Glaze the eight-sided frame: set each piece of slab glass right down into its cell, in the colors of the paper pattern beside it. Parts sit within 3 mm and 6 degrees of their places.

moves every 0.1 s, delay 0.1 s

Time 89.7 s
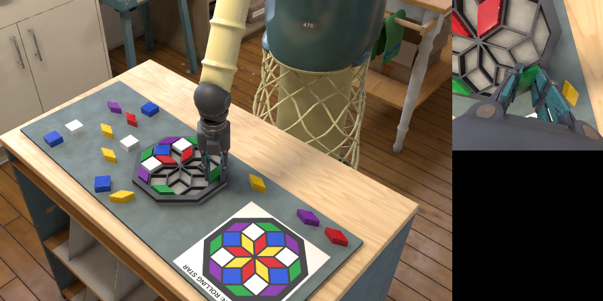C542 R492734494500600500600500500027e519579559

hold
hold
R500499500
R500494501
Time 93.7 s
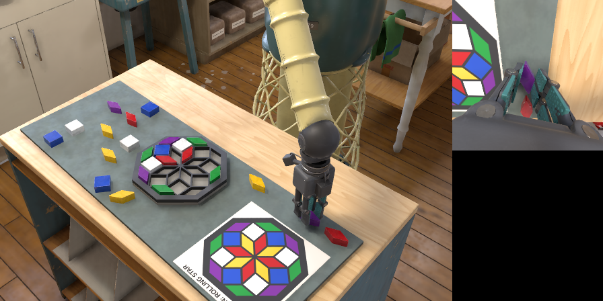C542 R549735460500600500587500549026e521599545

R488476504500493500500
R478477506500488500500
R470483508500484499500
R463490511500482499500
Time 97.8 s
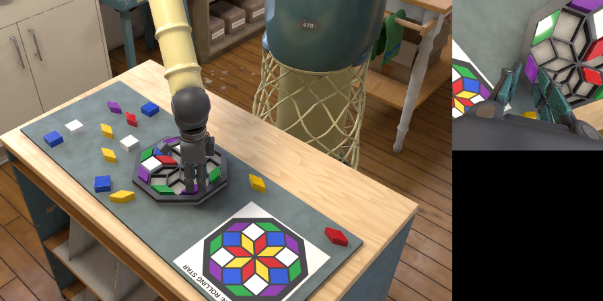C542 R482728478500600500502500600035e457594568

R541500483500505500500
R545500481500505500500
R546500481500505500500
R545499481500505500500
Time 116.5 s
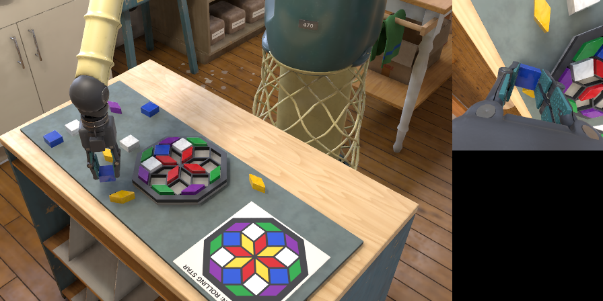C542 R424726489500600500599500512040e449590577

R544497500500504500500
R546500500500505500500
R545501500500505499500
R537502500500504499500
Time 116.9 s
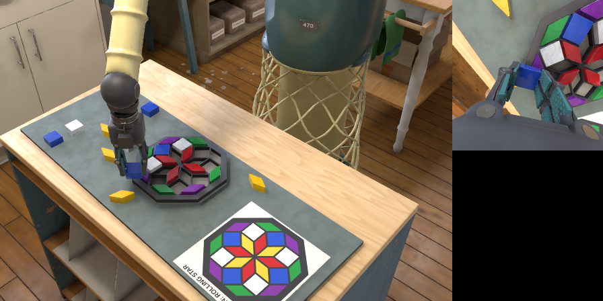C542 R442725490500600500600500505040e462583574

R526503501500503500500
R512502501
R504500501
hold
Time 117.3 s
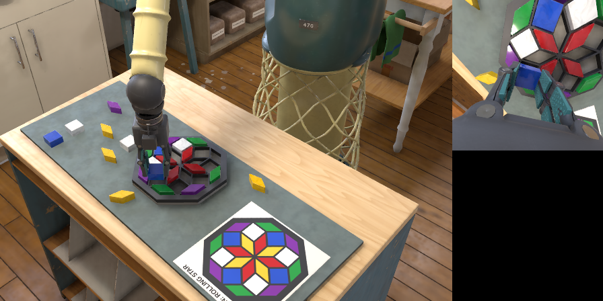C542 R454726490499600500600501500040e469581571

hold
R500504499
R500509499
R500511499
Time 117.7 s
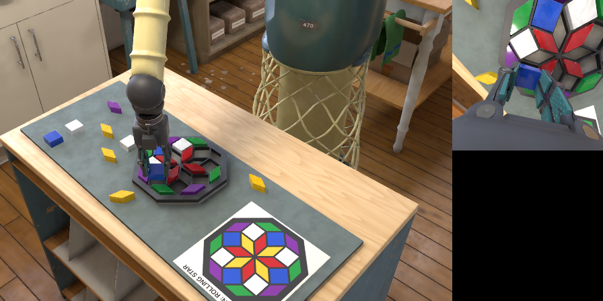C542 R454726490500600500600500500040e469581571

R500510500
R500508500
R500506500
hold
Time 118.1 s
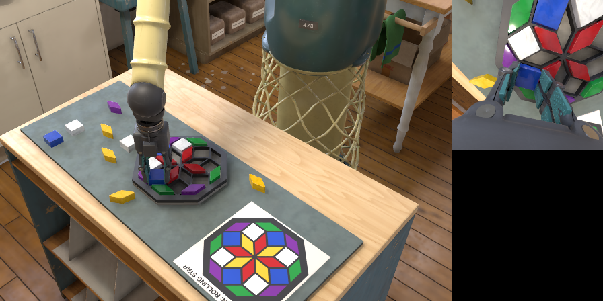C542 R454731489500600500600500500040e468584568

hold
hold
R501499500500500500514
R501500500500500500508
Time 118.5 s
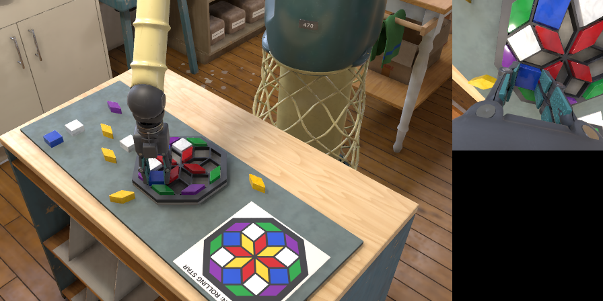C542 R454732489500600500600500500040e468585568

hold
R500500501
R499498501
R495492505500497500500
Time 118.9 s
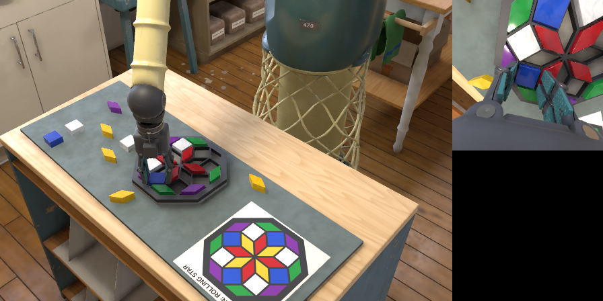C542 R454732489500600500600500500048e468585568

R489487509500494500494
R481488515500492500500
R474492519500491500500
R469497523500490500500
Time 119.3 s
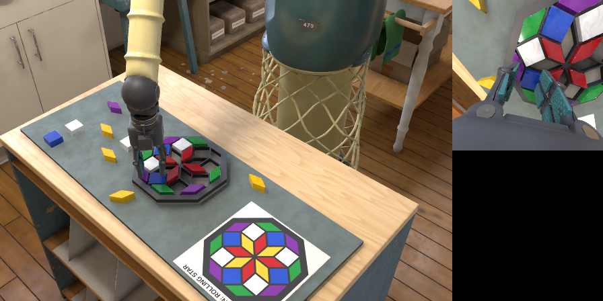C542 R449728493500600500600500508042e464582573

R466499526500489500500
R464499527500489500500e466501527
R464500528500489500500
R464503528500489500500
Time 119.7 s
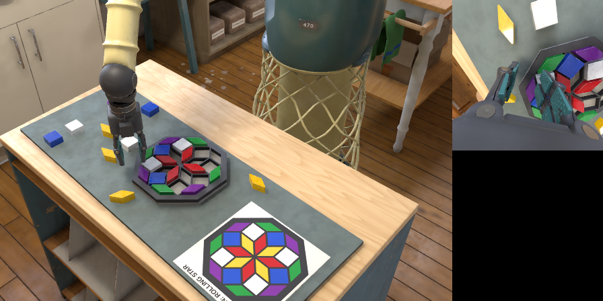C542 R434727504500600500597500524042e451581584

R466505527501490500500
R473505521501491500500
R480506515500493500500
R490504508500496501500
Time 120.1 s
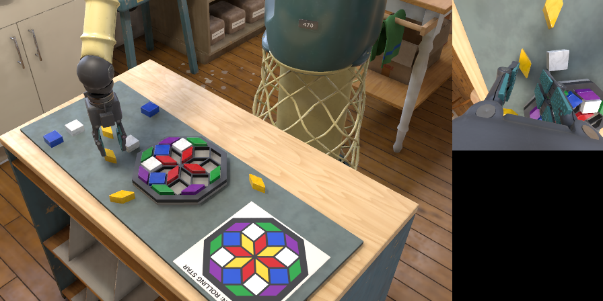C542 R419729516501600500592499539042e439583595

hold
hold
R501499500500500500500
R500499500
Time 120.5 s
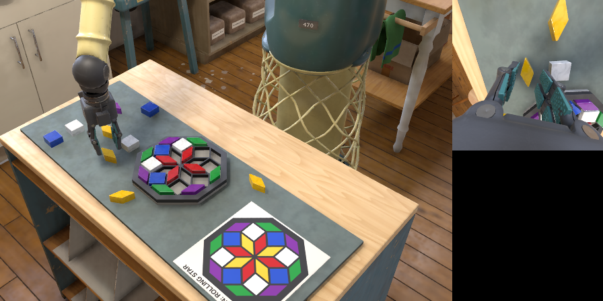C542 R417730518500600500590500543042e437584596

R500504500
R501511500500501500500
R501514500
R500512500500501500500
